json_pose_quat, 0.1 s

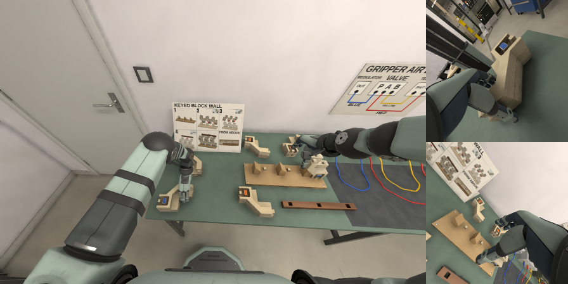R 447 -301 314, 0 0 -100, 100 -1 0, 77, tips 12 -7 104, 18 81 107, 3 85 105, -10 85 102. L 423 155 26, 0 7 -100, 100 2 0, 80, tips 12 7 104, 17 -85 105, 3 -86 105, -11 -85 102. Base. Camera 133 1 728, 66 2 -75, 2 -100 0
{"right": {"position": [0.447, -0.301, 0.314], "rotation": [0.001, 0.712, 0.702, 0.001], "gripper": 0.077, "thumb": [0.012, -0.007, 0.104], "index": [0.018, 0.081, 0.107], "middle": [0.003, 0.085, 0.105], "ring": [-0.010, 0.085, 0.102]}, "left": {"position": [0.423, 0.155, 0.026], "rotation": [0.026, -0.699, -0.714, -0.026], "gripper": 0.080, "thumb": [0.012, 0.007, 0.104], "index": [0.017, -0.085, 0.105], "middle": [0.003, -0.086, 0.105], "ring": [-0.011, -0.085, 0.102]}, "base": [0.000, 0.000, 0.000]}

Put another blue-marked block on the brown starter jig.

{"right": {"thumb": [0.012, -0.007, 0.105], "index": [0.018, 0.085, 0.105], "middle": [0.004, 0.085, 0.106], "ring": [-0.010, 0.086, 0.102]}, "left": {"position": [0.423, 0.156, 0.026], "gripper": 0.071, "thumb": [0.012, 0.001, 0.104], "index": [0.017, -0.082, 0.105], "middle": [0.003, -0.081, 0.105], "ring": [-0.011, -0.081, 0.102]}}
